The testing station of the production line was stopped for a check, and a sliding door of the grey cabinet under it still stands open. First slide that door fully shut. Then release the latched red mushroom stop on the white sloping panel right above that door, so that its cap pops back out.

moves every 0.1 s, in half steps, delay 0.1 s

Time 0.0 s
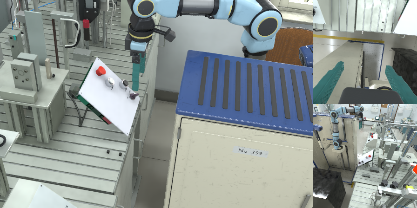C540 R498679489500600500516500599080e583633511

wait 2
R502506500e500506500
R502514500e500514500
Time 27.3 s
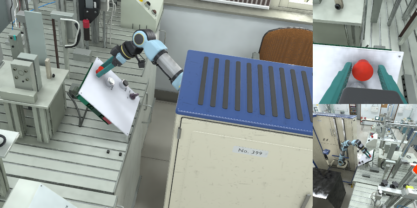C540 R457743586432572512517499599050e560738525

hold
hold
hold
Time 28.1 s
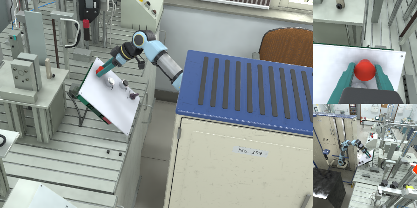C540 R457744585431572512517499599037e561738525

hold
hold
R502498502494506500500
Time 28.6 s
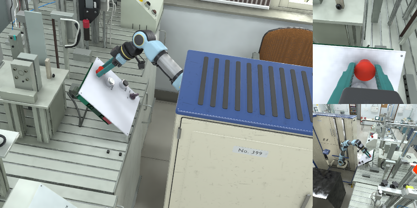C540 R457744585432572512519502598037e561738525

R502498500502496500500
hold
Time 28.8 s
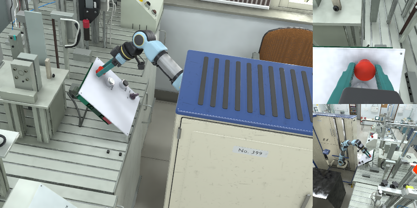C540 R457744585432572512520503598037e561738525

hold
hold
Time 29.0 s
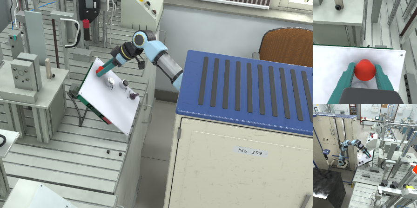C540 R457744585432572511518502598037e561738525

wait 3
R502496500
R504496500
hold
R506494500
hold
R506492500
hold
R508492500
R508490500
R508490500
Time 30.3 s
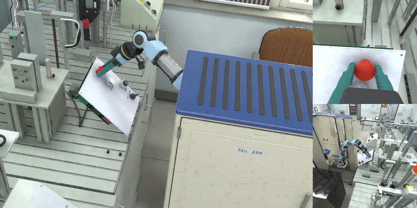C540 R458743585432572511518502598037e561738525

R508492500
hold
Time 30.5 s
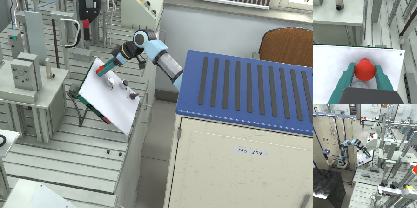C540 R458743585432572511518502598037e561738525

R504496500
hold
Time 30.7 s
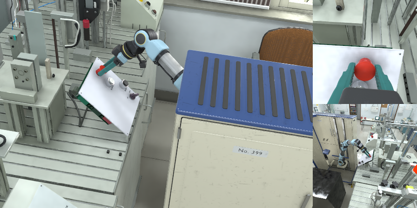C540 R459742585432572511518502598037e561738525

R504496500
hold
R506494500
hold
hold
hold
R502498500500500500500
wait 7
R502498500500500500521
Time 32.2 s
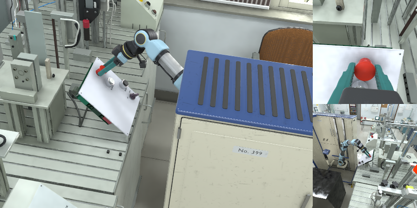C540 R459742585432572511518502598037e561738525

hold
hold
